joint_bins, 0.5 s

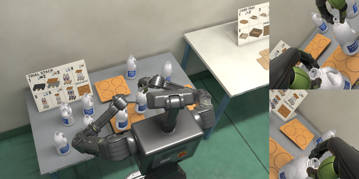R joints 45 34 -52 114 28 -85 49, 498 -114 325, 3 0 -100, 99 16 3, 18, tips 15 31 124, 24 62 125, 7 66 125, -10 43 56, -22 42 51. L joints 40 28 -54 125 24 -94 47, 426 59 326, 1 1 -100, -95 30 -1, 19, tips 15 -30 124, 24 -64 125, 5 -65 125, -10 -43 56, -22 -42 51. Torso joints 475. Base. Camera -432 381 1684, 56 -26 -79, -38 -92 4

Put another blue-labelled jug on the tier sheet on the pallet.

128 128 128 127 128 128 128 7 128 128 128 128 128 128 128 128 128 128 128 128 128 128 128 128 128 128 127 128 128 128 11 128 128 128 128 128 128 128 128 128 128 128 128 128 128 128 128 128 128 128
